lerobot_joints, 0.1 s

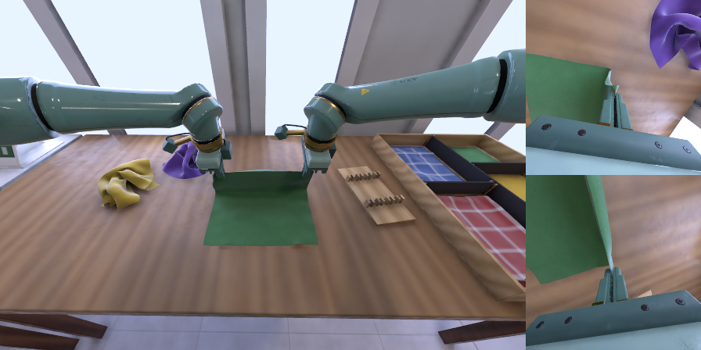R joints 132 24 -120 94 -102 75 -46, 609 -125 102, 25 0 -97, 97 0 25, 2. L joints 124 28 -109 94 -113 86 -49, 608 121 100, 25 -1 -97, 97 0 25, 2. Torso joints 177. Base. Head 0 42. Camera 227 0 435, 74 0 -67, 0 -100 0
{"right_j1.pos": 132.4, "right_j2.pos": 24.4, "right_j3.pos": -120.5, "right_j4.pos": 94.3, "right_j5.pos": -101.9, "right_j6.pos": 75.4, "right_j7.pos": -46.2, "right_grip.pos": 2, "left_j1.pos": 124.0, "left_j2.pos": 27.6, "left_j3.pos": -108.8, "left_j4.pos": 94.3, "left_j5.pos": -113.2, "left_j6.pos": 85.8, "left_j7.pos": -49.1, "left_grip.pos": 2, "t1.pos": 177.3, "forward.pos": 0.0, "left.pos": 0.0, "turn_left.pos": 0.0, "pan.pos": 0.0, "tilt.pos": 42.0}

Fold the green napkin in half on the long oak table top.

{"right_j1.pos": 134.8, "right_j2.pos": 27.1, "right_j3.pos": -121.2, "right_j4.pos": 104.4, "right_j5.pos": -107.5, "right_j6.pos": 73.5, "right_j7.pos": -36.4, "right_grip.pos": 5, "left_j1.pos": 125.8, "left_j2.pos": 31.3, "left_j3.pos": -109.2, "left_j4.pos": 105.1, "left_j5.pos": -118.4, "left_j6.pos": 84.9, "left_j7.pos": -40.5, "left_grip.pos": 5, "t1.pos": 177.2, "forward.pos": 0.0, "left.pos": -0.1, "turn_left.pos": 0.0, "pan.pos": 0.1, "tilt.pos": 42.0}
